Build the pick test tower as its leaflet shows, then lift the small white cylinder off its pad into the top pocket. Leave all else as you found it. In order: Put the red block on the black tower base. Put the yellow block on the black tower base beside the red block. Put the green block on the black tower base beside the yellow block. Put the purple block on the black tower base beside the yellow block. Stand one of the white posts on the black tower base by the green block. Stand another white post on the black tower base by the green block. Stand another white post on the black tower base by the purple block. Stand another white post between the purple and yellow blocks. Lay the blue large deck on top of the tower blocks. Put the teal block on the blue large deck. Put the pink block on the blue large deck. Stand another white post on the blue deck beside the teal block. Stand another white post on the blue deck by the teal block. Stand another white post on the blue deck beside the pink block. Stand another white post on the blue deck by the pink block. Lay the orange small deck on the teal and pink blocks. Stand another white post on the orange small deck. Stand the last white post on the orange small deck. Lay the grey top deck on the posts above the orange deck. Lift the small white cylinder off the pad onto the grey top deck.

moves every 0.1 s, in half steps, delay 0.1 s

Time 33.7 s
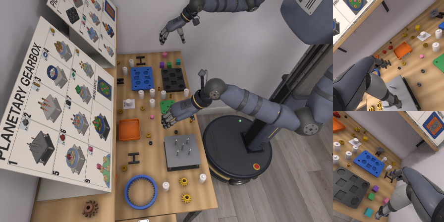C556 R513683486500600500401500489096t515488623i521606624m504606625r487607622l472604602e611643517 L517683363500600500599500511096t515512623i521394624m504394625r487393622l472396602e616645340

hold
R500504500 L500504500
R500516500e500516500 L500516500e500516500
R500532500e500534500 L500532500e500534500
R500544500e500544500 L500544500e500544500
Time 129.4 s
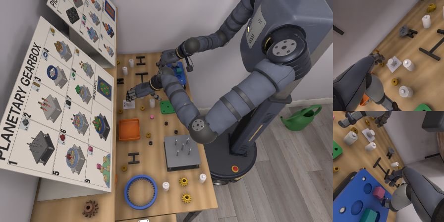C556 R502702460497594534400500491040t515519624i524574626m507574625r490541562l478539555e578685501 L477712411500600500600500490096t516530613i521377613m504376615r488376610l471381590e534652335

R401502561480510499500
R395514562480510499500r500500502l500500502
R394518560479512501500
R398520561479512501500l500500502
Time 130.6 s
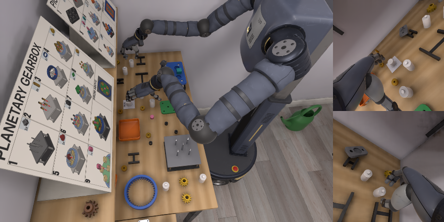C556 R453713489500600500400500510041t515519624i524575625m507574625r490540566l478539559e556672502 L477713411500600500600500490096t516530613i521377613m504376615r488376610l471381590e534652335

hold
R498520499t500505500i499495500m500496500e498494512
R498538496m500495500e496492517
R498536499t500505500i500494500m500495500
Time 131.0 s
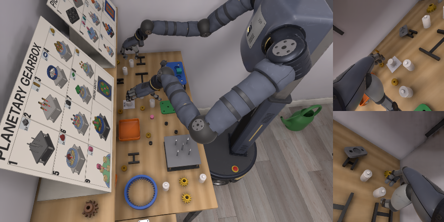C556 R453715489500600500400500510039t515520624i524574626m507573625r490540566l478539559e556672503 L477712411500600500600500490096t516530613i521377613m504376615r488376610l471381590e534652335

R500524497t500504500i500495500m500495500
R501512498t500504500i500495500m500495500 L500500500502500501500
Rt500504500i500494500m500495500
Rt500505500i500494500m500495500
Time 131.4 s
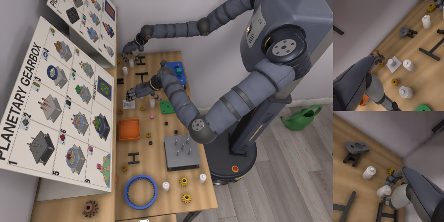C556 R453721488500600500400500510025t515526624i524566626m507566625r490540566l478539559e556672504 L477713411500600500600500490096t516530613i521377613m504376615r488376610l471381590e534653335

Rt501500500i500499500m500495500
R500500500m500494500
R501496498t501508498i499495498m499498498
R507476495t501516496i499492498m499496497r500500497l501501498
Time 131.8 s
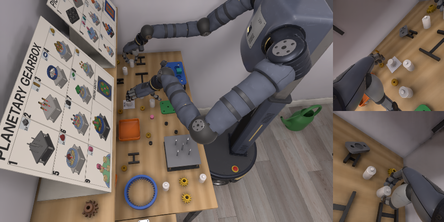C556 R453721488500600500400500510023t515525625i524564626m507561626r490540566l478539559e556672504 L477713412500600500600501490096t516530613i521377613m504376615r488376610l471381590e534653335

R515452491500498500500t500516496
R538436479500494497500l501501497
R566430466499492494500i499491497m500495498r500500497
R589440451499490492500t502515496i498490497m500494498l500500498
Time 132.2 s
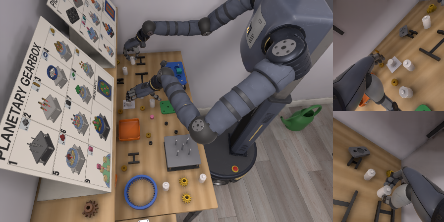C556 R459710485501600500400501507020t514528624i524563626m506562625r491540563l479540557e560674507 L477713411500600500600500490096t516530613i521377613m504376615r488376610l471381590e534653335

R602452444499488492500t502517495m500493497r500500497l500500498
R611458441499488492500t502518495i498490497r500500497l500500498
R613456440499488492500l500501498e539518509
R613454440500488490500r499501497l500501498
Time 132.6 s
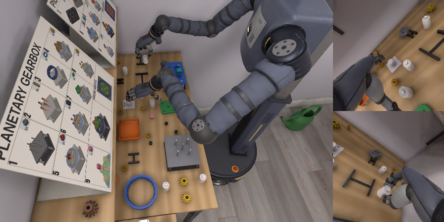C556 R478700475505600500400505500019t514528624i524563626m506562625r491540560l479540554e567678509 L477713411500600500600500490096t516530613i521377613m504376615r488376610l471381590e534653335

R611458441500488490500
R609472437500486490500i498489497l500501498
R607490435500486490500
R605512441500488490500r500501499
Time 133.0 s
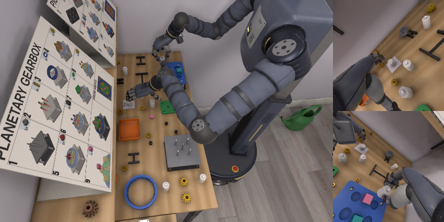C556 R505692460511599501401511489019t514528624i524563626m506562625r490541557l478542552e576682507 L477713411500600500600500490096t516530613i521377613m504376615r488376610l471381590e534653335

R597532451499490492500
R562546471499494494500
R524548489r500502499
R504530498
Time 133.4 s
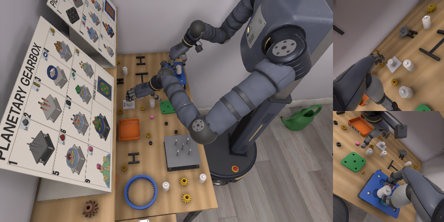C556 R521699451515599502402515484019t514528624i524563626m506562625r490542556l478542551e586686507 L477713411499600500600501490096t516530613i521377613m504376615r488376610l471381590e534653335

hold
hold
R500500500
R500502500498500499500
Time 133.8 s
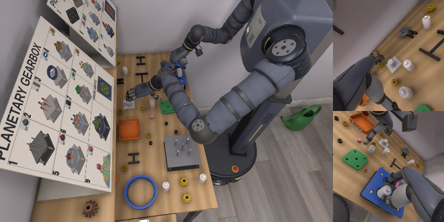C556 R521701451515599502403515484019t514528624i524563626m506562625r490543556l478542551e587686507 L477713411500600500600500490096t516530613i521377613m504376615r488376610l471381590e534653335

R497512503493500499500
R498520506490500500500
R497516503492500504500
R496508499495502509500
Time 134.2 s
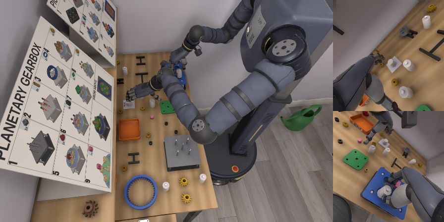C556 R521704452516599498403515483019t514528624i524563626m506562625r490543556l478542551e589686508 L477713411500600500600500490096t516530613i521377613m504376615r488376610l471381590e534653335

R504510498498502519500
R513512500497500526500
R513506500498500519500
hold
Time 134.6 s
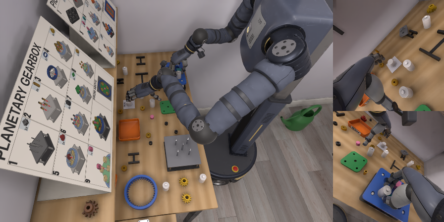C556 R522706452502600495401501483019t514528624i524563626m506562625r490543556l478542551e599686512 L477713411500600500600500490096t516530613i521377613m504376615r488376610l471381590e534653335

R500502500499500502500
hold
hold
hold
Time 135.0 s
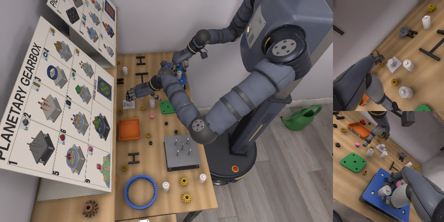C556 R522706452500600494401499484019t514528624i524563626m506562625r490543556l478542551e600686512 L477713411500600500600500490096t516530613i521377613m504376615r488376610l471381590e534653335

Lt500498502i500503503m500501501r500502501
Lt500494505i501508507m501505504r499524507l500507506
Rt503517495i498488496m500494498 Lt501488508i502511509m501511508r500564496l503541516
Lt498485508i502512508m502515509r501575470l506571498
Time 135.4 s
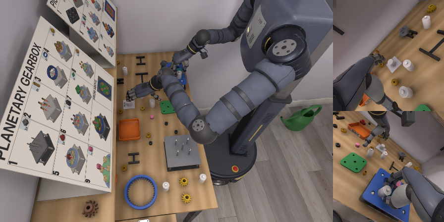C556 R522706452500600494401499484019t514528624i524563626m506562625r490543556l478542551e600686512 L477713411500600500600501490096t515527615i522379616m504378616r488382613l471383592e534653335

Lt501488506i501511506m501513507r503555454l507569464
Lt500493503m501507503r502522464l505537457
Ll501507472
Lr500500497l500500493
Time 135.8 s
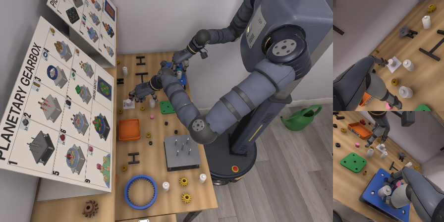C556 R522706452500600494401499484019t514528624i524563626m506562625r490543556l478542551e600686512 L477713411499600500600501490096t516513623i523394624m506393625r490460572l479462567e534653335

Rt502513497i499491497m500496499 L499496502t500496501i500507501m500505500r500500495l500500495
Rt501505499i499497499m500499500 L494486513t500488501i500516501m500512500
Rt500499500i500501500m500501500 L489474532m500512500r500500496
R500500500t500498500i500502500m500502500 L480480559t500487500i501512500m500512500
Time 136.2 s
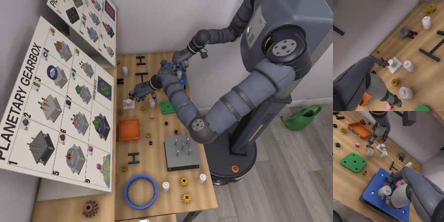C556 R522706452500600494401499484020t514528624i524563626m506562625r490543556l478542551e599686512 L477711413499600500600501490091t515507624i523403625m506399625r490460567l478461560e533652336

Rt500497500i500503500m500503500 L471492577t499488500i501512500m500512500
R500498503t500496500i500504500m500504500 L475512565t499487500i500512500m500512500
R500494503t501492500i499510500m500510500r500498504l501498502 L484524541t500487500i500511500m500512500
R500476500t501495500i500508500l500499503 L495520516t500490500i500505500m500511500
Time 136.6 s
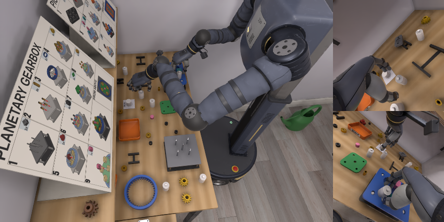C556 R522706452500600494401499484027t514524624i524567626m506565625r490543556l478542551e599686512 L472710426500600500600500490059t515491624i524419625m506415625r490460566l478461559e528654349

R502456494r500498507l501498505 Lt500497500i500503500m500505500
R526442487503496500500i500501499r500500504l500499503 Lt500498500m500504500
R556444482503494500500r500500502e494502492 Li500502500m500501500
R581484473504492501500r500500502l500500502e530502498 Lt501494499i500504499m500504499r500500498l501500499e496494499
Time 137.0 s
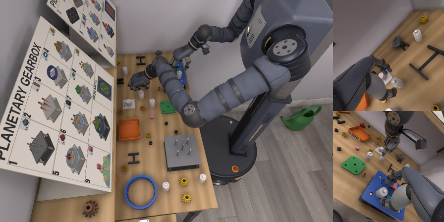C556 R526696450500600495402499482040t515519624i524574625m506574625r490541562l479540556e597686511 L471712428500600500600500490043t515483624i524425625m506425625r490460566l478461559e528655351

R591536468506492499500e565502506 Lt500498500i500501500m500501500r500499500l501500500
R589570470506492499500r500500502e581494515 Li500499500
R577580475506494499500r500500502l500500502 Lr500500501l500500501
R555568483503496500500 Lm500499500
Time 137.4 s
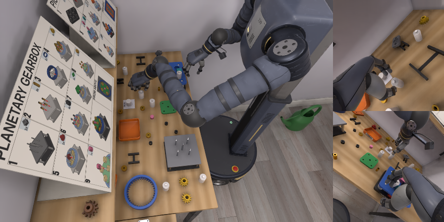C556 R542702445500600498403499477040t515519624i524574625m506574625r490541564l478540558e608686512 L471712428499600500600501490038t515480624i524427625m506426625r490460566l479461559e528654351

R532548490500496500500r500499501
R514524496500498500500r500499501
R504508498
hold
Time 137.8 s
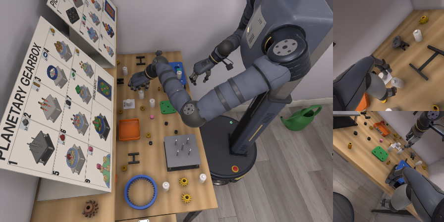C556 R550713442500600500403500475040t515519624i524574625m506574625r490540566l478540559e617684514 L471712428500600500600501490040t515481624i524426625m506426625r490460566l479461560e528654351

hold
L502520501t500496500i500504500m500504500
L502538501t500495500m500505500
L503540500t500495500i500504500
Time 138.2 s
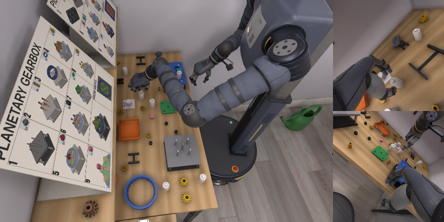C556 R550713442500600500403500475040t515519624i524574625m506574625r490540566l478540559e617684514 L471716428500600500600500490034t515478624i524429625m506429625r490460566l479461560e528656352

L500528500t500496500i500504500m500505500
L498516499t500496500i500504500m500505500
L498504499500500500500t500496500i500504500m500505500
Lt500496500i500504500m500505500
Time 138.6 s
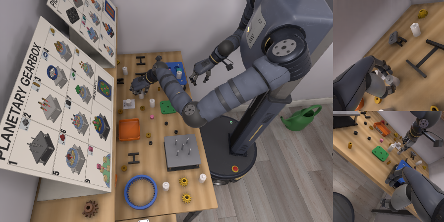C556 R550713442500600500403500475040t515519624i524574625m506574625r490540566l478540559e617684514 L471720428500600500600500490024t515473624i524433625m506434625r490460566l479461560e529657353

Lt500499500i500504500m500502500
Lt500501500i500505500m500499500
L500496500t500496499i500501500m500502499
L504480501t501488497i499503499m500505498r500500498l500500498
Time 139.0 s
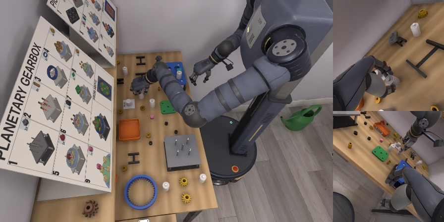C556 R550713442500600500403500475040t515519624i524574625m506574625r490540566l478540559e617684514 L471720428500600500600500490023t515474625i524437626m506435625r490460566l479461560e529657353

L509462505t501485496i499504498m500507498r500500497l501500497
L523442519500500497500i499505498r500500497e486480501
L541432536499500494500i499506498r500500497l501499497e483480512
L557434554501500493500m500507498r500500497e486490527
